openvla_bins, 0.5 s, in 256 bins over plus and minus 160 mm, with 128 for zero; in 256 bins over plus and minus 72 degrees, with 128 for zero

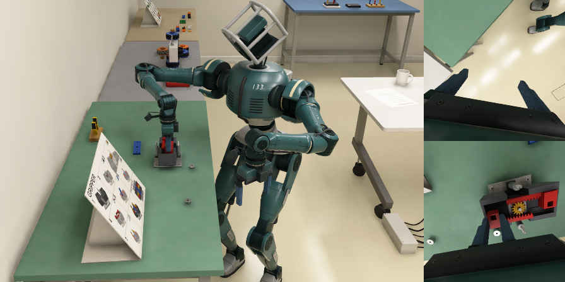R -186 25 1976, -1 88 47, -5 -47 88, 23. L 137 182 1534, -2 88 47, 80 -27 53, 110. Base. Camera 1046, 1 -89 -46

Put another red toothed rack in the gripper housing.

128 134 130 128 128 128 22 128 128 128 128 128 128 255 128 128 128
